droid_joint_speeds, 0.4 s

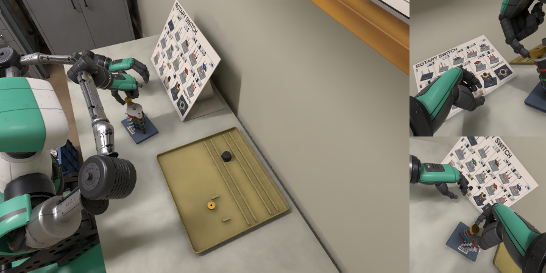R joints 152 14 -86 100 92 -85 75, 486 105 133, 0 0 -100, 97 25 0, 15, tips 14 25 124, 16 66 125, 7 45 70, -10 42 62, -22 41 56. L joints 112 98 -78 134 76 -21 34, 569 224 78, 50 -43 -75, -75 22 -63, 20, tips 15 -30 124, 21 -64 125, 4 -65 125, -12 -65 122, -27 -67 109. Torso joints 48. Base. Camera 432 -577 806, 27 51 -82, 89 -45 2

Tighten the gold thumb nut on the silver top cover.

[0.00, 0.00, 0.00, 0.00, 0.00, 0.00, 0.00, 0.96, -0.029, 0.025, 0.001, 0.030, -0.024, 0.001, 0.000, 0.000, 0.000, 0.000, 0.000, 0.000, 0.000, 0.000, 0.000, 0.00, 0.00, 0.00, 0.00, 0.00, 0.00, 0.00, 0.79, 0.000, 0.000, 0.000, 0.000, 0.000, 0.000, 0.000, 0.000, 0.000, 0.000, 0.000, 0.000, 0.000, 0.000, 0.000, 0.000, 0.000, 0.000, 0.000]
